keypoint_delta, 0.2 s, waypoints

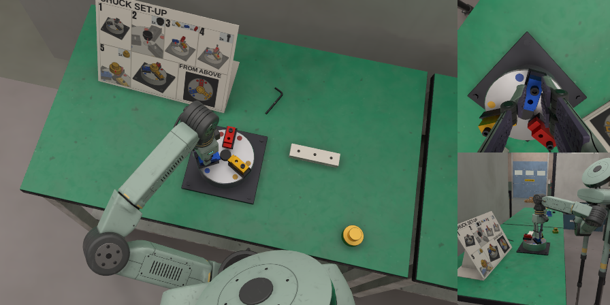R -53 1286 459, 0 100 0, -54 0 84, 22. Base. Camera 2256, 1 94 34, 100 -1 0

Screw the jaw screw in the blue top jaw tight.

R500500500488499517511499481 B500500500
